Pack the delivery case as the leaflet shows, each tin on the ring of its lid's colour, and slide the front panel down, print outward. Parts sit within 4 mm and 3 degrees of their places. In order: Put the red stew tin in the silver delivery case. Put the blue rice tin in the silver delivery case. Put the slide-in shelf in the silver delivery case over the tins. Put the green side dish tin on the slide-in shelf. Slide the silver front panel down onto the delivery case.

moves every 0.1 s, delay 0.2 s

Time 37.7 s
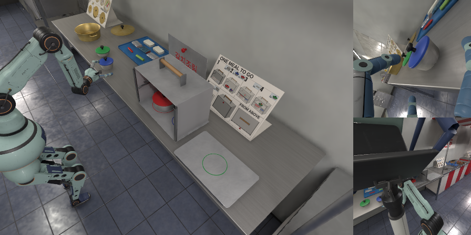C547 R369718574525500597500600500130t500468644i581547641m419547640e345632501

R503501515
R505500520
R506500523
R506501524
R506500524
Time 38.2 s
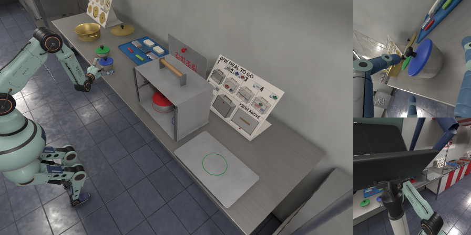C547 R371718583524500597500600500130t500468644i581547641m419547640e343634505

R506500521
R505501516
R503500511
R502499508
R501499504
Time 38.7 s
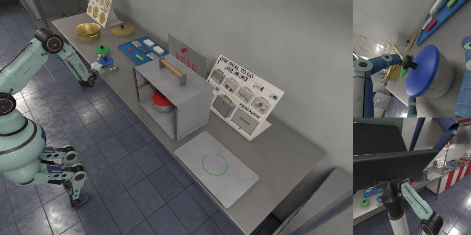C547 R374718593524500597500600500130t500468644i581547641m419547640e342637508

hold
hold
R500500500
Rt500510500i494496504m505497504
Rt500508502i491495505m509494505
Rt500509502i487492507m513492507
